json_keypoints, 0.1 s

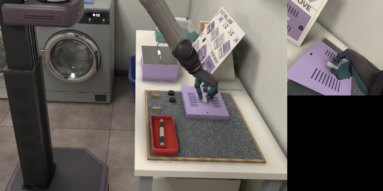R 660 -154 46, 0 0 -100, 100 0 0, 9, tips 17 36 123, 22 60 125, 9 60 124, -10 41 57, -20 38 53. Base. Camera 369 -1260 685, 4 86 -50, 100 -1 5
{"arm": {"points": [659.6, -153.7, 166.0, 644.9, -153.8, 46.0, 674.3, -153.8, 46.0], "thumb": [17.1, 35.6, 123.2], "index": [22.0, 60.1, 124.6], "middle": [9.5, 59.9, 124.2], "ring": [-9.8, 41.4, 56.9], "little": [-20.4, 38.4, 53.4]}, "base": [0.0, 0.0, 0.000]}

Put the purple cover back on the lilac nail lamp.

{"arm": {"points": [659.8, -154.6, 172.8, 649.8, -154.6, 52.8, 669.8, -154.6, 52.8], "thumb": [18.8, 73.7, 102.1], "index": [20.0, 41.1, 116.6], "middle": [5.3, 42.0, 114.9], "ring": [-10.4, 41.0, 57.1], "little": [-19.6, 38.3, 53.9]}, "base": [-0.1, 0.0, 0.000]}
